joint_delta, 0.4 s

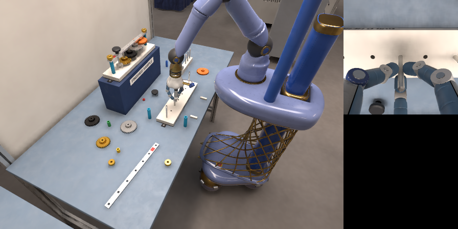R joints -41 35 -6 118 8 26 -34, 389 238 79, 1 1 -100, 46 89 2, 8, tips 0 -12 146, 11 6 147, -11 6 147. Torso joints 589. Base. Camera 14 1005 822, 32 -62 -71, -89 -45 0

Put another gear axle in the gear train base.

R499493499501499506501515t500492500i507504500m493504500
